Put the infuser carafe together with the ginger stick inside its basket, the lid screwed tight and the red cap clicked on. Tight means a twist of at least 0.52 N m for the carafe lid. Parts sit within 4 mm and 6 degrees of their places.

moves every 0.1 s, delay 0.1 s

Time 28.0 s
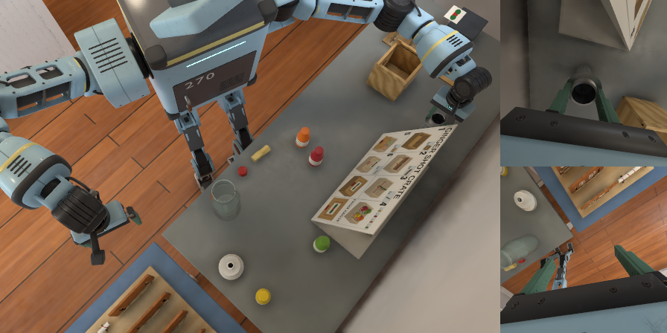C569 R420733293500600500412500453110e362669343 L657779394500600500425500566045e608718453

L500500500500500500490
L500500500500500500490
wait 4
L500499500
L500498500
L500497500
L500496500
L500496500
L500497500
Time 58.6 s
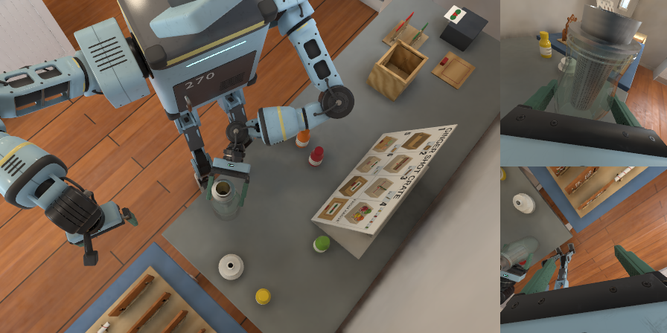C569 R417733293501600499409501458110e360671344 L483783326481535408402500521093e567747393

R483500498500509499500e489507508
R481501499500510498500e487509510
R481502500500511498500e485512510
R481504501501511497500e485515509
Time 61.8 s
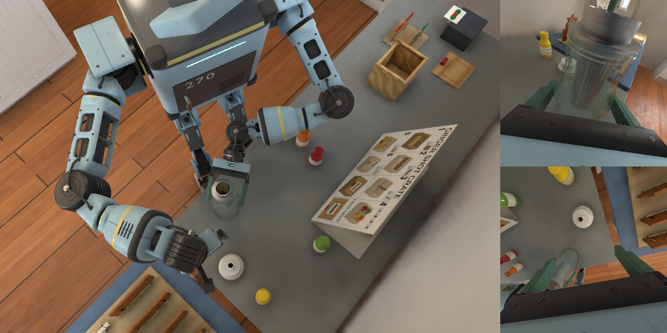C569 R476753284511598514423517438110e405717313 L483783326481535408402500521093e567747393

R510491493493494505500e515486498
R508493494493495504500e512489499
R506494495495496503500e509492500
R503495497497498502500e506494500
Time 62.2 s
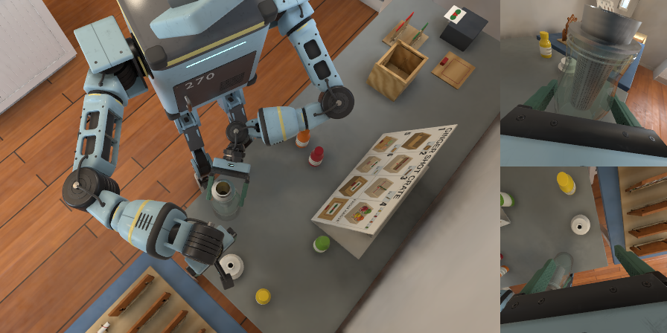C569 R481750281502600503429504430110e412711312 L483783326481535408402500521093e567747393

R502499498498499501500
hold
hold
R501506500
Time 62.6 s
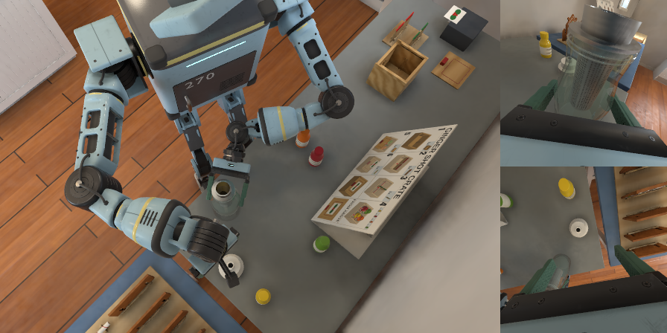C569 R482748280500600500431500428110e413709312 L483783326481535408402500521093e567747393

R502513500500499500494
R504521500500498501500
R506526500500498500491
R507530500500498500500
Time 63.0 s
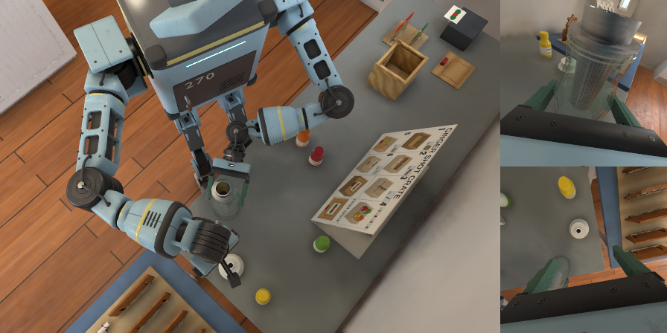C569 R483755280500600500432500427098e414713312 L483783326481535408402500521093e567747393

R507531500500497500495
R507532500500497500500
R506533500500497500497
R506532500500498500500
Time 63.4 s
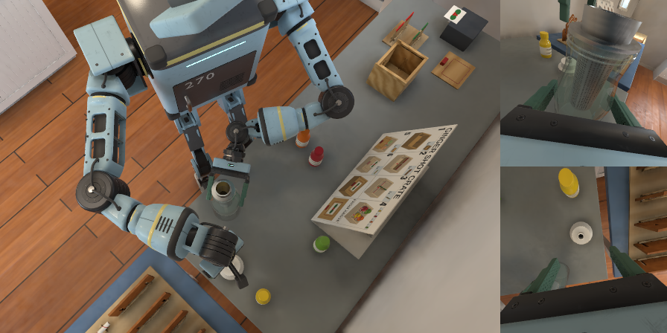C569 R486767280500600500435500424093e416718313 L483783326481535408402500521093e567747393

R505531500500498500500
R503530500
R502528501
R501522501
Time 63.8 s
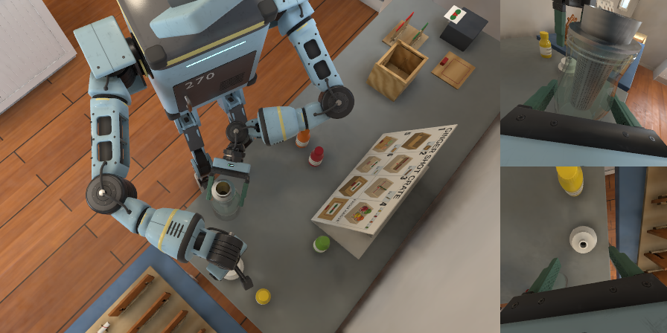C569 R488782280500600500437500423090e419725314 L483783326481535408402500521093e567747393

R501516500
R500509500
hold
hold
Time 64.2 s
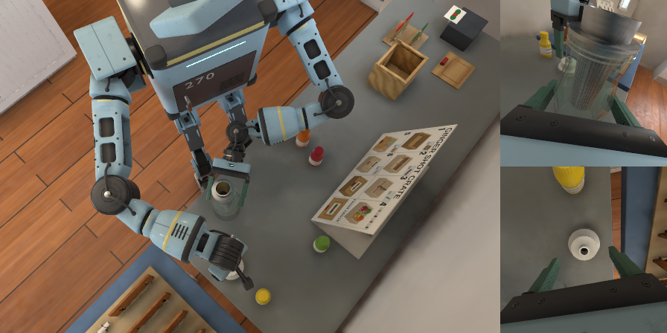C569 R488788280500600500437500422090e420727315 L483783326481535408402500521093e567747393

hold
R501503500500500500497
R501507499500500500495
R500511499
R499513500
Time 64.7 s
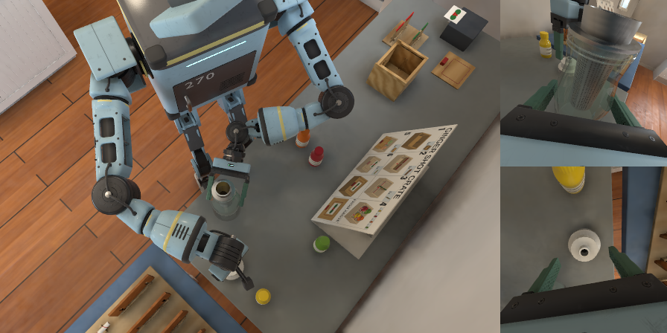C569 R488790280500600500437500422090e420728315 L483783326481535408402500521093e567747393

R499515501
R500517500500500500492
R500516500
R500514500
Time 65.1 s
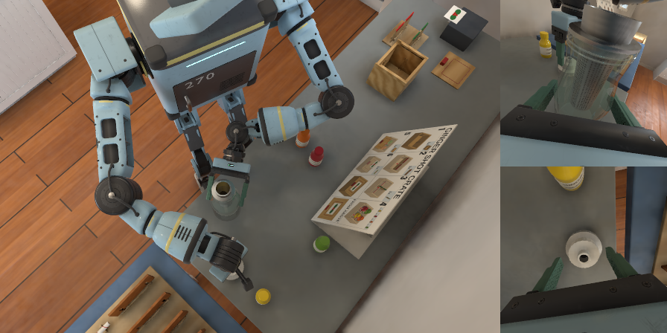C569 R488796280500600500437500423080e421731316 L483783326481535408402500521093e567747393

R501511500
R501508500
R500504500
R500501500500500500497
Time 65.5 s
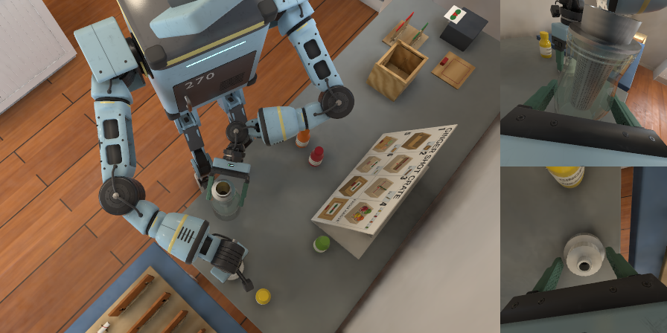C569 R488801280500600500437500422080e422733316 L483783326481535408402500521093e567747393

R500500500500500500497
hold
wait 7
R500500499500500500460
R500500500500500500460
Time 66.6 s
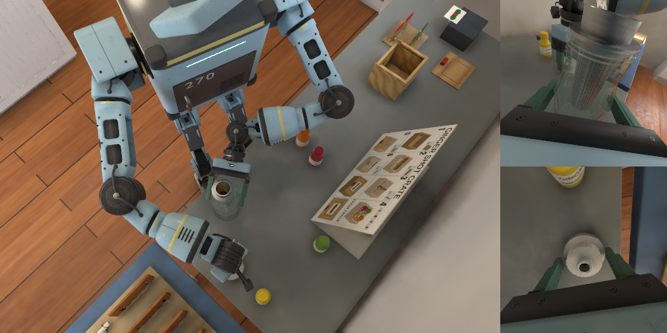C569 R488802280500600500437500422077e422733316 L483783326481535408402500521093e567747393

R500500500500500500460
R500500500500500500460
R500500500500500500490
R500500500500500500490
R500500500500500500490
hold
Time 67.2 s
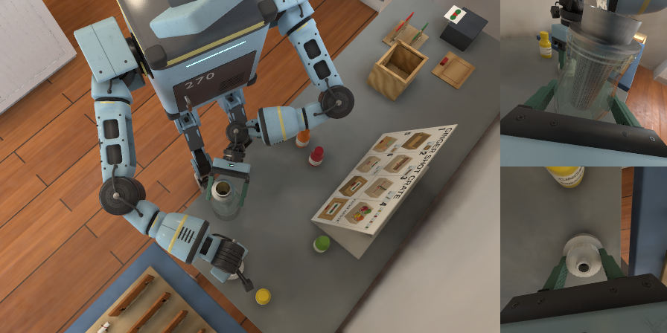C569 R488801280500600500437500422056e422733316 L483783326481535408402500521093e567747393

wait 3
R500499500
R500497500
R500494500
R500492500
R500489500
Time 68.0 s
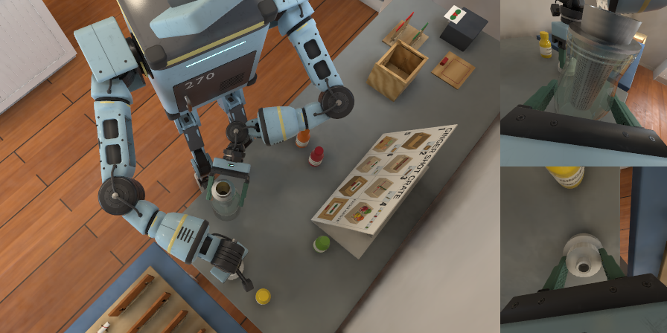C569 R488800280500600500437500422056e422733316 L483783326481535408402500521093e567747393

R500486500500499500500
R500481501
R499475502500499499500
R499471502500498500500
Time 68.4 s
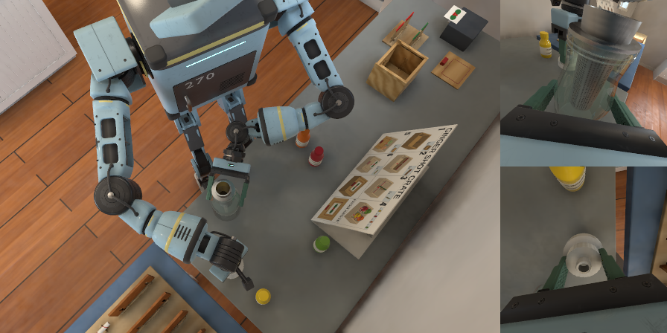C569 R488793281500600500438500422056e420730315 L483783326481535408402500521093e567747393

R499470503500497500500
R500469505500497500500
R499469507500497500500
R499469508500496500500
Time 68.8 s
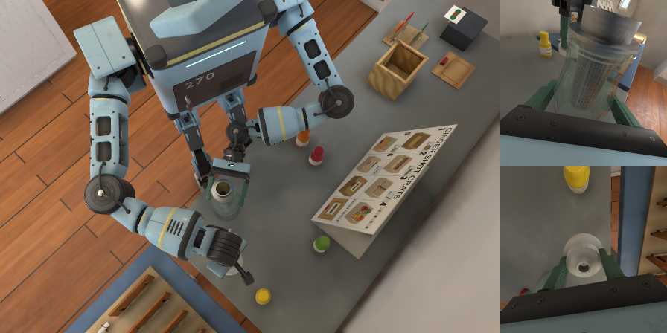C569 R488779282500600499441500419056e417724314 L483783326481535408402500521093e567747393

R499470510501495500500
R498471512501494500500
R498472512500494500500
R498472513500494500500
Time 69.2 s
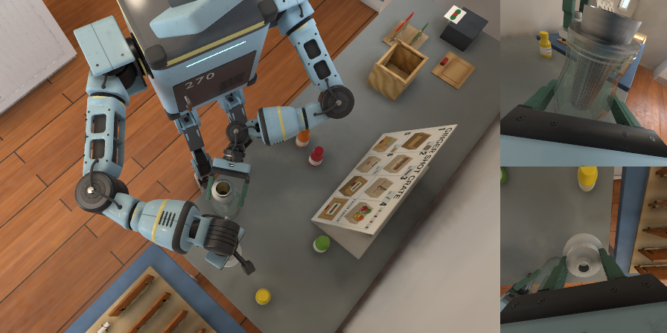C569 R487766287501600500448500415056e415718313 L483783326481535408402500521093e567747393

R498472513500494500500
R498473514501494501500
R498474515501493501500
R498475519500491500500
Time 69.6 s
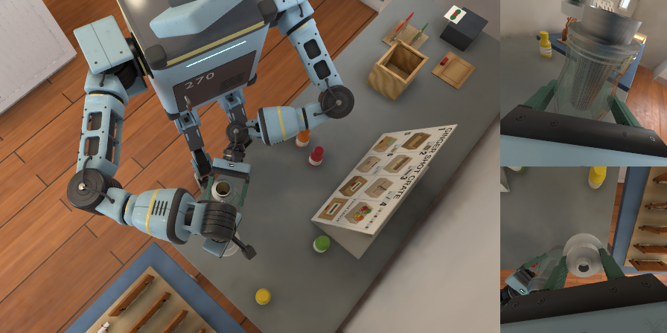C569 R486754293500600500456500410056e413713312 L483783326481535408402500521093e567747393

R497478522500491500500e492482500
R497483526500490500500e493482500
R498486528500489500500
R497492529501488500500
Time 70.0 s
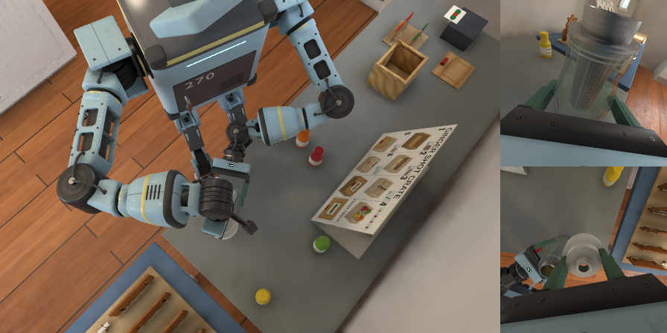C569 R485745303501600499469500405056e410707312 L483783326481535408402500521093e567747393

R497495530501488500500
R497499531500488500500
R498501531500488500500
R498501529501489500500
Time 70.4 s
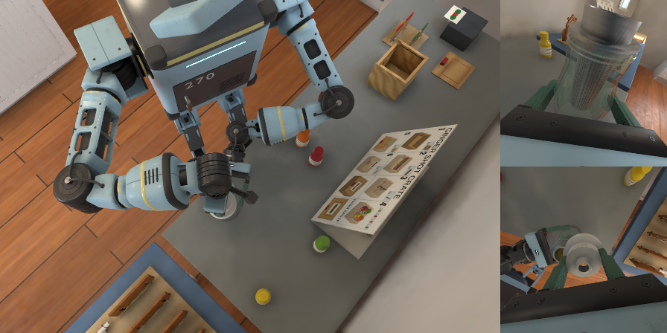C569 R484744316501600499487499401056e408706312 L483783326481535408402500521093e567747393

R498500527501490500500
R498500521500492500500
R498500516500494501500
R499500508501496501500
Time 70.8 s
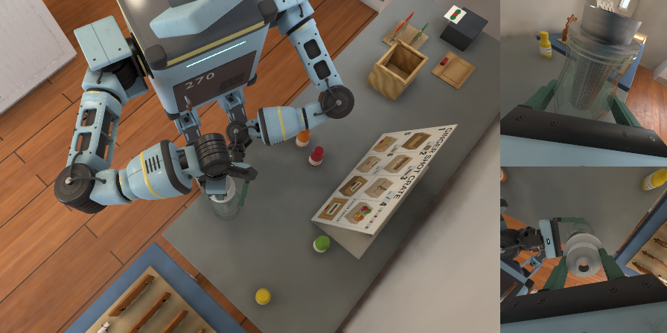C569 R483744327501600500501500400056e409707312 L483783326481535408402500521093e567747393

R500500503
hold
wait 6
R501502500
R501504499
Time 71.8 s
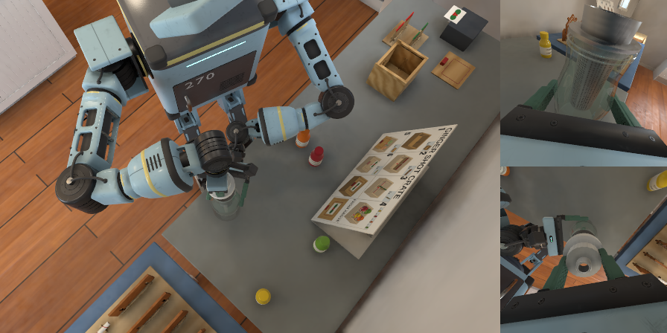C569 R483744328500600501504501400056e409707312 L483783326481535408402500521093e567747393

R502506500
R502507500
R502509500
R501510499
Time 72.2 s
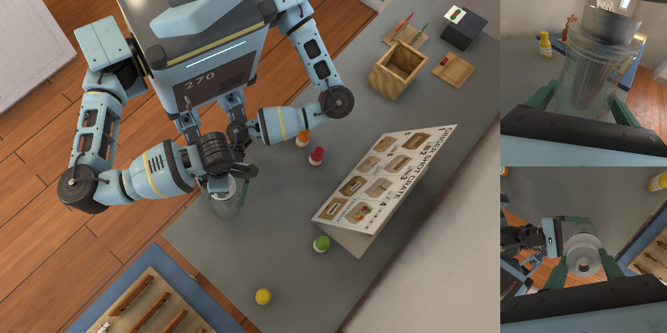C569 R483746328500600501504501400056e410708312 L483783326481535408402500521093e567747393

R500510500
R500509500
R500507500
R500505500
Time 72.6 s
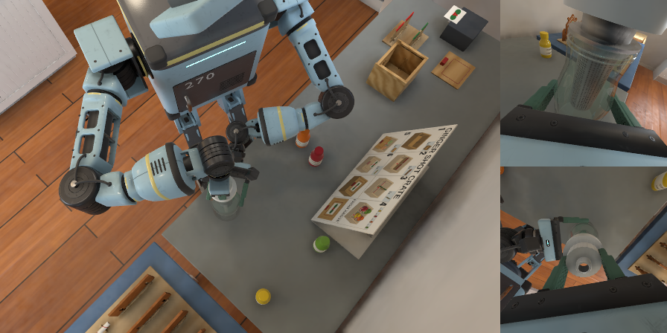C569 R484751328500600501504501400056e410710312 L483783326481535408402500521093e567747393

hold
hold
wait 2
R501501500
R501502500
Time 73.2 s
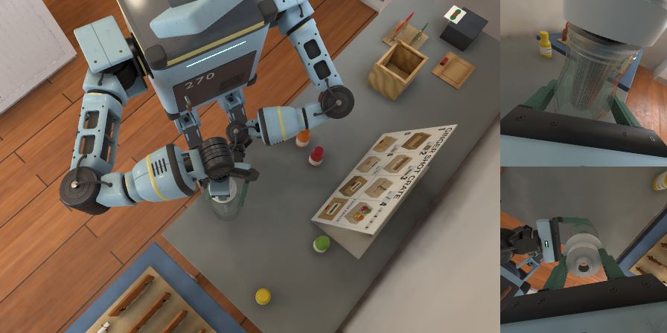C569 R484752328500600501504501400056e410711312 L483783326481535408402500521093e567747393

R500502500
R500502500
hold
R500501500
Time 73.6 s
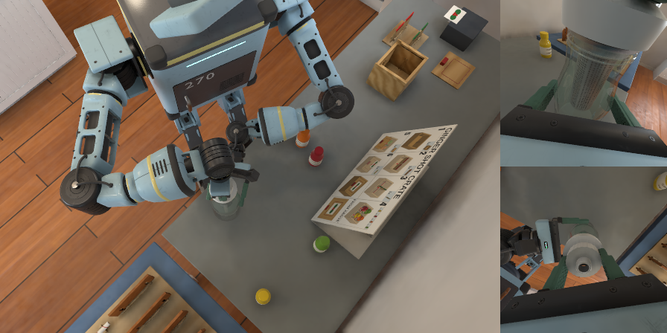C569 R484753328500600501504501400056e410711312 L483783326481535408402500521093e567747393

R500501500
R500502500
hold
R500501500
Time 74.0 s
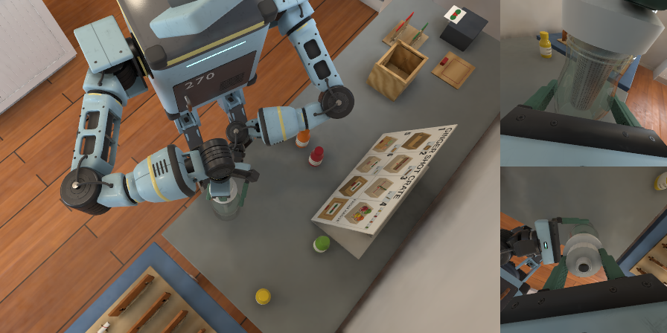C569 R484754328500600501504501400056e410712312 L483783326481535408402500521093e567747393

R500501500
R500502500
R500502500
hold
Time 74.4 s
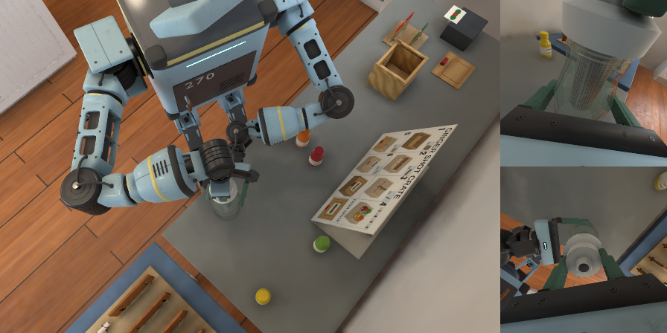C569 R484754328500600501504501400056e410712312 L483783326481535408402500521093e567747393

R500501500
R500502500
R500502500
R500502499
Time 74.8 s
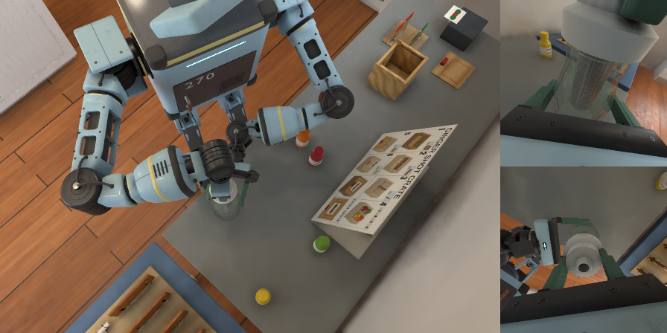C569 R484755328500600501504501400056e409713312 L483783326481534408402500521093e567747393

hold
R500502500
hold
R500500500
R500500499
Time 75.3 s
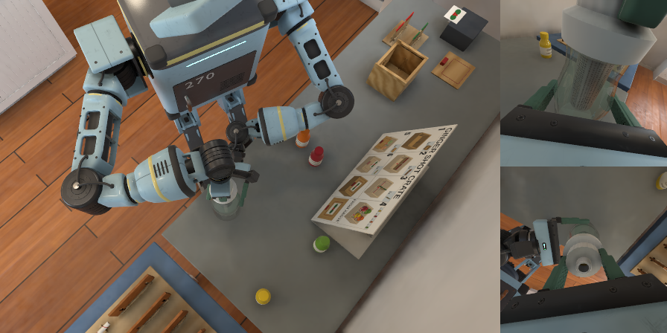C569 R484755328500600500504500400056e410713312 L483783326481534408402500521093e567747393

hold
hold
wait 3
R500501499499504499500
R500501499499510499500
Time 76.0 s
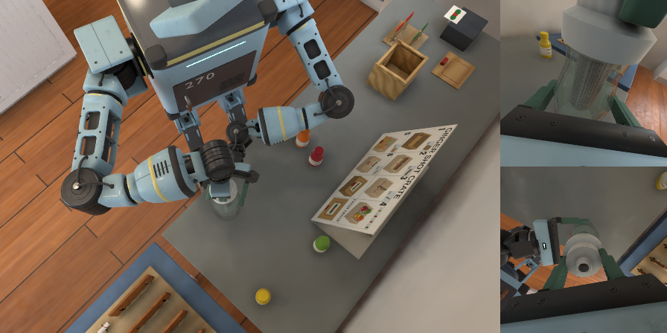C569 R484755328500600501503501400056e409713312 L483783325481534408402500521093e567747393

R500502499500517500500
R500502499500521500500
R500502499499525499500
R500502499499530499500
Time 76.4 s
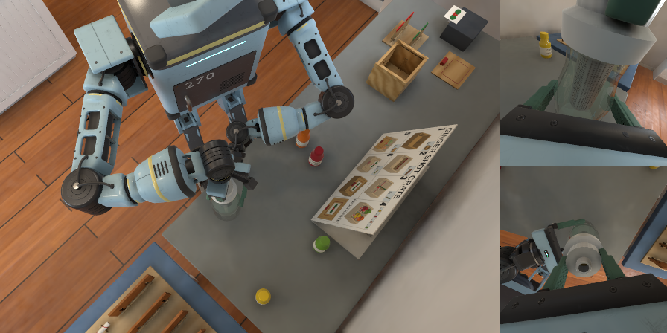C569 R484755328500600500478500403056e409713312 L483783326480534408402500521093e567747393

R500502499500533500500
R500502499499533500500
R500503499499533500500
R500502499499533499500
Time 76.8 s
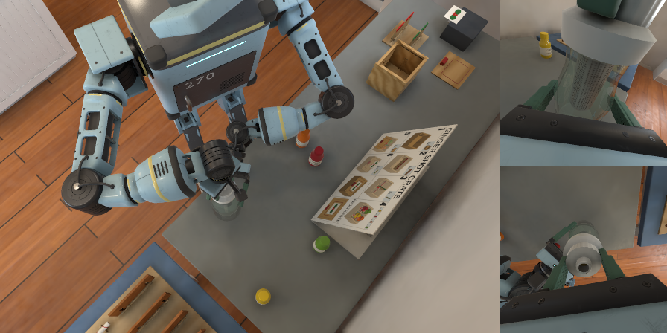C569 R484755328500600500435500424056e409713312 L483783326480534408402500521093e567747394

R500502499499534499500
R500502499499533500500
R500503499499533500500
R500503499499533500500
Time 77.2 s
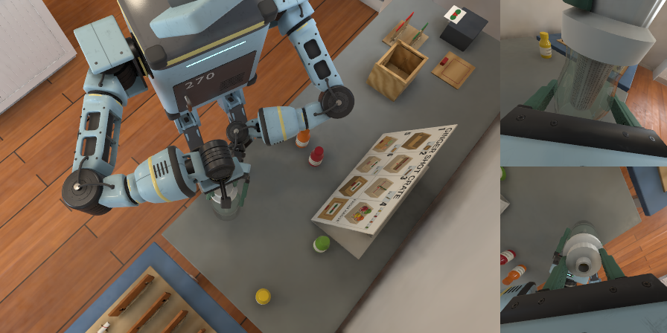C569 R484756328500600500407500463056e410714312 L483783326480534408402500521093e567747394

R500502499499533500500
R500502499499533500500
R500502499499533500500
R500503499499533500500
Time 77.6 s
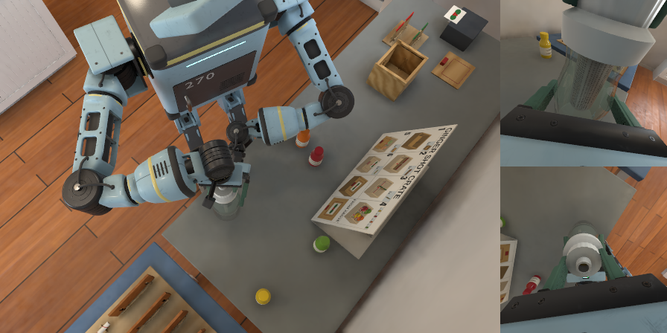C569 R484756328500600500401500511056e409714312 L483783326480534408402500521093e567747394

R500502499499533500500
R500502499499533500500
R501502499499533500500
R501502499499533500500
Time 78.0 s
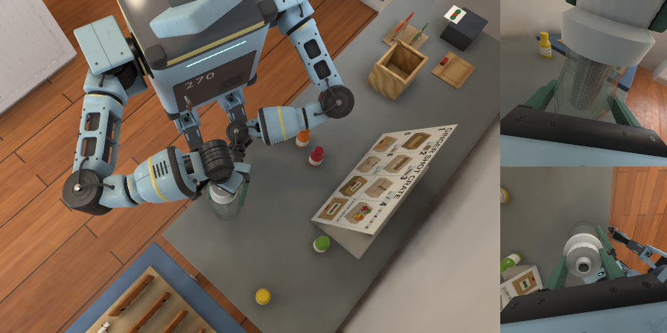C569 R484756328500600500417500556056e409715312 L483783326480534408402500521093e567747394

R500503499499533500500
R500502499499534500500
R501502499499533500500
R501502499499533500500
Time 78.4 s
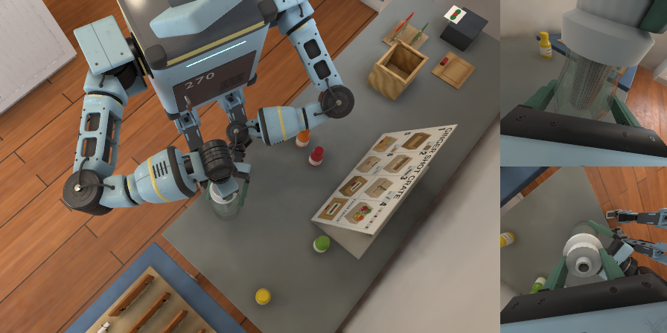C569 R484756328500600500454500589056e409716313 L483783326480534408402500521093e567747394

R501503499499533500500
R500503499499533500500
R500502499500533500500
R501502499500533500500
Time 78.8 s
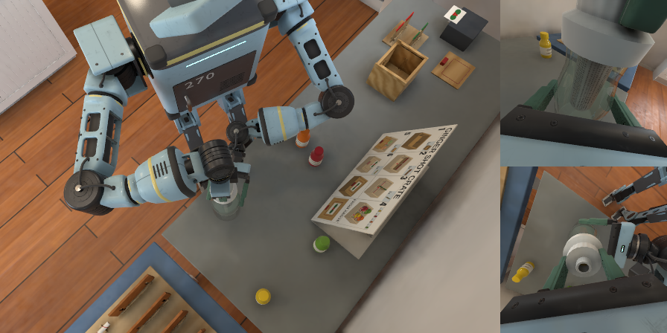C569 R484756328500600500500500600056e410716313 L483783326481534408402500521093e567747394

R501503499500533501500
R501503499499533501500
R500502499499533500500
R500502499500533500500
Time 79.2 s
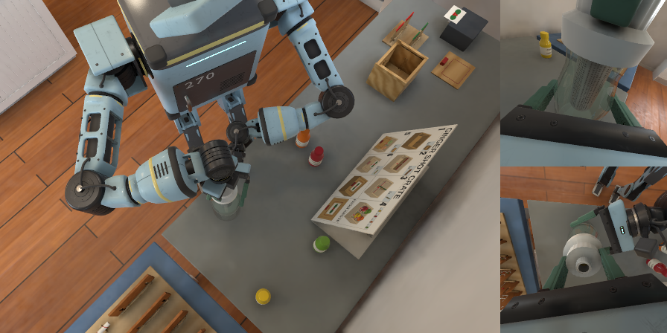C569 R484756328500600500547500588056e410717313 L483783325480534408402499521093e567747394

R500502499500531500500
R500502499500527500500
R500502499500523500500
R500502499500520500500
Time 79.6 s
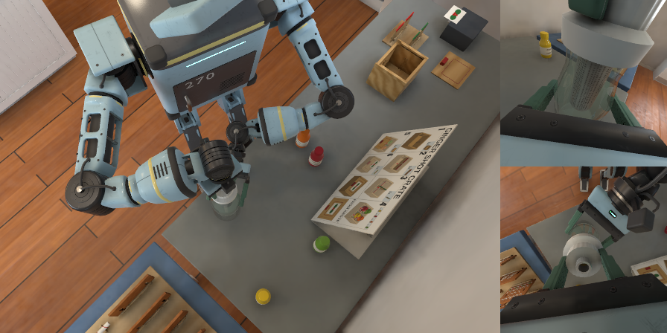C569 R484756328500600501580500561056e410717313 L483783325481535408402499521093e567747393

R501503499500517500500
R501503499500514500500
R500502499500513500500
R500502499500512500500
